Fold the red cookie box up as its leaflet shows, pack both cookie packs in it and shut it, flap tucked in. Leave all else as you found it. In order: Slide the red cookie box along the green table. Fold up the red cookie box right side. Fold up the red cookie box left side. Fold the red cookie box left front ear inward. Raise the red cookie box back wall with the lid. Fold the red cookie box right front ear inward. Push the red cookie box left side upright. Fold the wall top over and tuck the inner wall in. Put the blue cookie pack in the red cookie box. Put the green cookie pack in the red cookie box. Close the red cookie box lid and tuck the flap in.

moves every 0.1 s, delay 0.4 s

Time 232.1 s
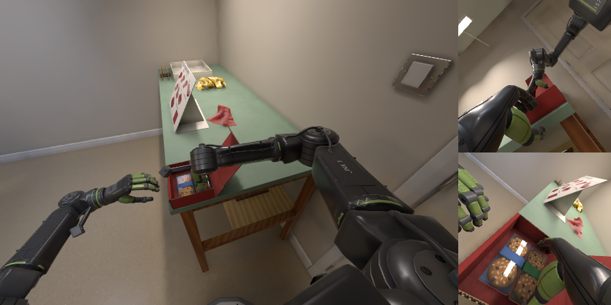C541 R470624349499600500467500594096t516479618i521614620m505613621r488613620l472607600e556570332 L431626334577557527446582482041t515481625i521425625m504425625r488425622l472423609e396603249

R501473499
R501478499
R500484499e498488501
R500491499
hold
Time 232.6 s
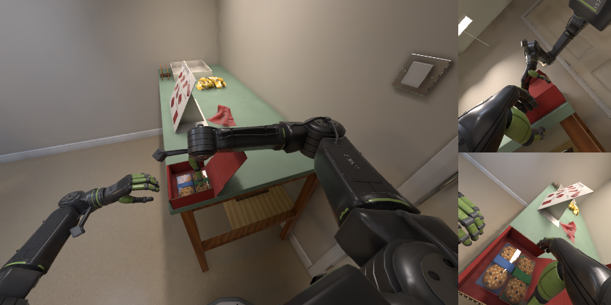C541 R470609349499600500467499594096t516479618i521614619m505615620r488616617l472612596e556564333 L431626334577557527446582482041t515481625i521425625m504425625r488425622l472423609e396603249

hold
hold
hold
hold
R502494500501499500500t499502501i500501499r500498500l500499501
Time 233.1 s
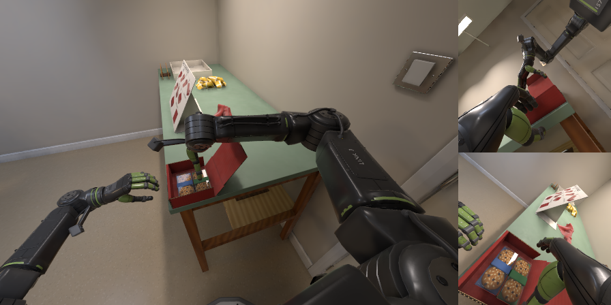C541 R470603349499600500467500594096t516479618i521614619m505615620r488616617l472612596e556558333 L431624334577557527446582482041t515481625i521425625m504425625r488425622l472423609e396603249

R504488500501497500500t499506503i500499501m499499501r500496502l500496503
R506480500501496501500t500504503i500498502m499496503
R507474500502494501500i500493505r500496503l500495504
R508470500503492501500t500502502i500496503m500495503r499496502
R509468501504491501500t500504502i500494503m500495503r499494503l500495503
R510470501504491502500t500505502i500494502m500495502r500495502
R510474501503491502500t500506502i500494502m500494501r500495501l500497502
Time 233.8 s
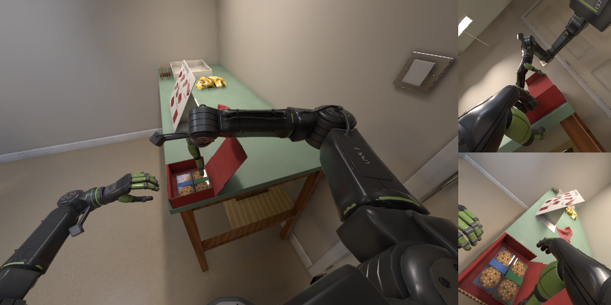C541 R471598350499600501463498593096t515483620i521614619m504614621r488613618l472609599e558556333 L431624334577557527446582482041t515481625i521425625m504425625r488425622l472423609e396603249

R512479502503491502500m500494500r500495500
R515481503504490502500t500508501i500494501m500494500r500495500l500498501
R518482504504489503500t500506501i500494501m500494500r500495500
R520482504504488504500t500503501i500491501m500495500r500493500l500495502e531498488
R522483504504487504500t500503500i500495500m500495500r500496500l500498501
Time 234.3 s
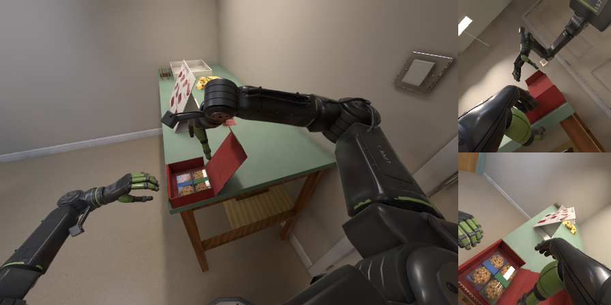C541 R476582351495600508447491585096t515489623i521604624m504605625r487604622l472601604e567551331 L431625334577557527446582482041t515481625i521425625m504425625r488425622l472423609e396603249

R523484505504486504500t500506501i500499500m500499500r500495500l500496502
R523488506504486505500t500512501i500498500m500499500r500496500
R524490507504487505500t500504500i500496500m500495500r500495500l500498501
R524492506504487505500t500502499l500497501
R524495505504486506500t500500499i500497500m500495500r500498500
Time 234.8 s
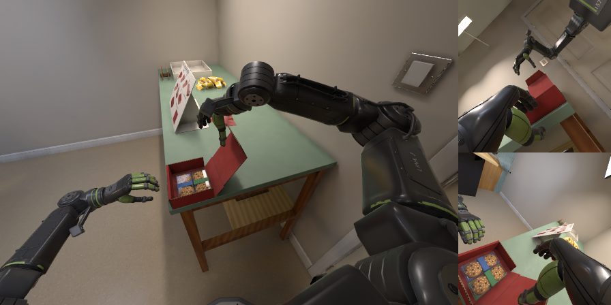C541 R486573354486598514431481569084t515496624i521594626m504596625r487596622l472597606e582551325 L431625334577558527446582482041t515481625i521425625m504425625r488425622l472423609e396603249

R525499505504487506500t500503500i500498500m500499500
R527503507504487506500t500501500i499500500r500499500l500499500
R529506508503487507500t500505500i500498500m500498500r500499500
R530510509503487508500t500499500i500501500m500499500r500498500l500499501
R529513509503487509500t500505500i500497500m500498500r500499500
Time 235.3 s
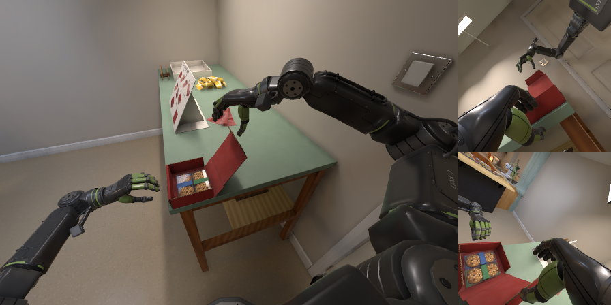C541 R499569358472595516418468547073t515503624i521590626m504591625r488591622l472592608e598555315 L431625334577558527446582482041t515481625i521425625m504425625r488425622l472423609e396603249

R527515509503487510500t500499500i500499500l501497501
R525517508503486510500i500499500l500499500
R522518507502486509500
R515518504502487509500l500502500
R508518502502488509500
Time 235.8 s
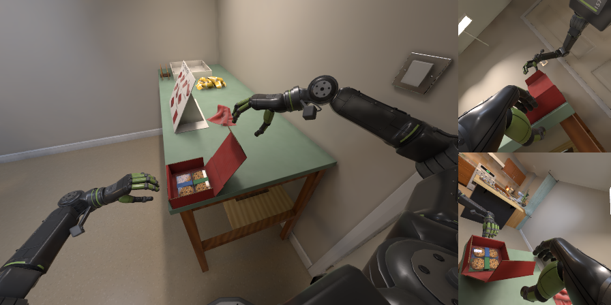C541 R514574363455588512415453525067t515507624i521589625m504590625r488589622l472591609e609560304 L431625334577558527445582482041t515481625i521425625m504425625r488425622l472423609e396603250

R504519501501489509500
R501521500500488509500
R499524500500488509500
R498526500499488510500
R498527500499489509500e477529515 L501500499
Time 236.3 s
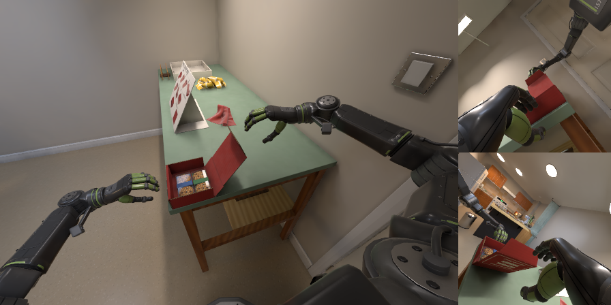C541 R523584366438578503422438503068t515505624i521588626m504589625r488589622l473591608e609564303 L431625334577558527445582481041t515481625i521425625m504425625r488425622l472423609e396603249

R498527499499490508500 L503500500
R497525498498491507500e475528511 L505501501
R495521497499492506500 L507501502
R492519496499494505500e477523507 L508501502
R489516496499495504500 L508502502
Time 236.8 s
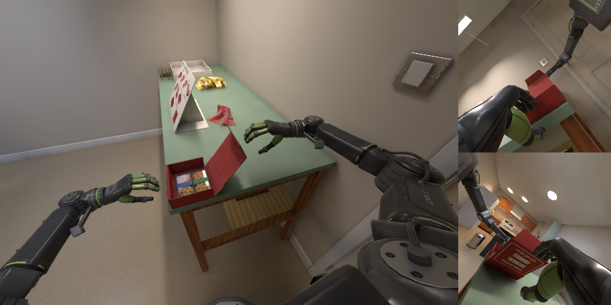C541 R522598367426566487436424488068t515505624i521588626m504589625r488589622l473591609e601576310 L431625334577558527445582481041t515481625i521425625m504425625r488425622l472423609e396603249

R486514494499496503500e479519504 L508502502
R484511494499497502500 L507501503
R486509494499498502500e485514501 L505501502
R489505495500498501500 L504501500
R494502497
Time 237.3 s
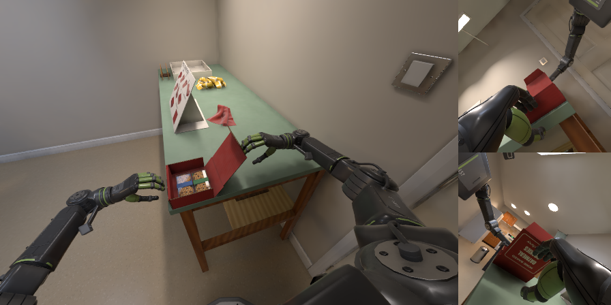C541 R518610365421557475446418483068t515505624i521588626m504589625r488589622l473591609e588589314 L435627336577558527445582482041t515481625i521425625m504425625r488425622l472423609e398604251

R498499499500500500500
hold
hold
hold
hold
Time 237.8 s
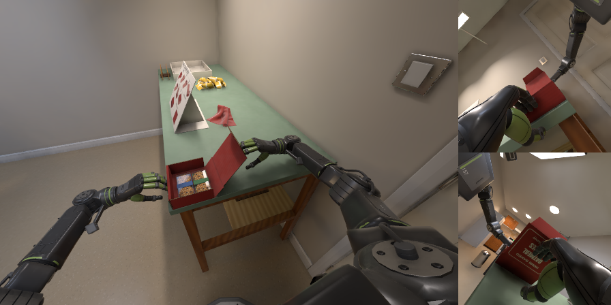C541 R513614363421554472449416482068t515505624i521588626m504589625r488589622l473591609e582596314 L438628337577558527445582481041t515481625i521425625m504425625r488425622l472423609e399604252

R499498498 L499498498
hold
L499499499
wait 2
R496497497
R492494495e498506498
R488491494
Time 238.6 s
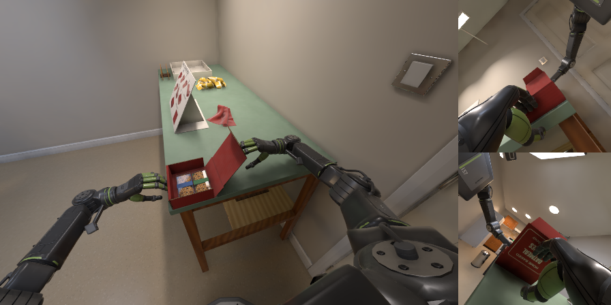C541 R512614363421554472449416482068t515505624i521588626m504589625r488589622l473591609e582596314 L437628337577558527445582481041t515481625i521425625m504425625r488425622l472423609e399604252

R486490493e496509497
R485489493
R485488494e493509498
R485487494
R483487493500500499500
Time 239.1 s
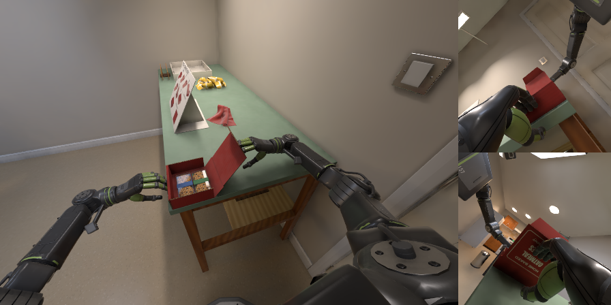C541 R509611361421554472449416482068t515505624i521588626m504589625r488589622l473591609e582597313 L437628337577558527445582482041t515481625i521425625m504425625r488425622l472423609e399604252

R482489494501500499500
R483491494
R483494494500500499500
R484496493
R484496493501500499500
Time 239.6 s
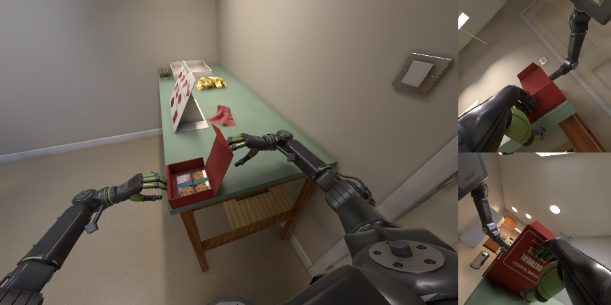C541 R500605358422555472448417482068t515505624i521588626m504589625r488589622l473591609e580600312 L437628337577558527445582481041t515481625i521425625m504425625r488425622l472423609e399604252

R485496493
R486497494501500499500
R487498494
R487499495500500499500
R488500495501500498500t500499500i500502500r500501500l500501500
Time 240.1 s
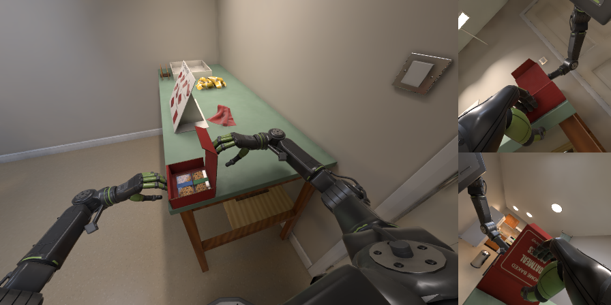C541 R491603356422557473446418481068t515505624i521588626m504589625r488589622l473591609e578601313 L437628337577558527445582481041t515481625i521425625m504425625r488425622l472423609e399604252

R488501494501500498500
R489502494501500498500
R491502495501500498500t500499500
R494501497i500501500
R497500498500501499500
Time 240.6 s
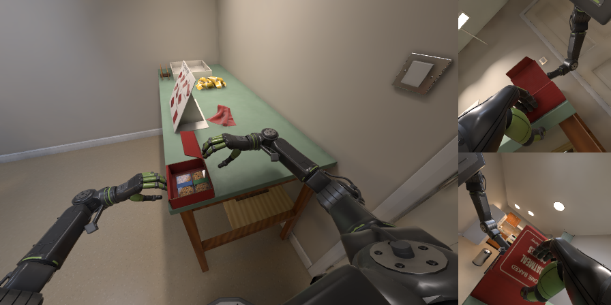C541 R485603353424559473444419480069t515505624i521589626m504589625r488590622l472592608e575602313 L437628337577558527445582481041t515481625i521425625m504425625r488425622l472423609e399604252

hold
hold
R497500498501500499500t500499500i500502499m500502500r500501500l500502499
R495502497t500497500i500504499m500503500r500503500l500503499
R493503496501500498500
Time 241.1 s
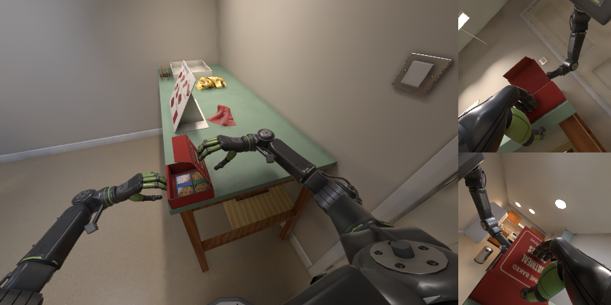C541 R481604352425561474442421480070t515504624i521590626m504589625r487590622l473591609e574603314 L437628337577558527446582481041t515481625i521426625m504425625r488425622l472423609e399604252

R493503495501500497500t500497500i500504500m500503500r500503500l499504499
R493503496501500496500m500503501
R494504496501500496500t500498500m500504501r500502500l500502499 Li501500501
R495503497502500496500i500499501r500501500
R496503498502500496500t500498500i500500501m501504500r500501500l500503499
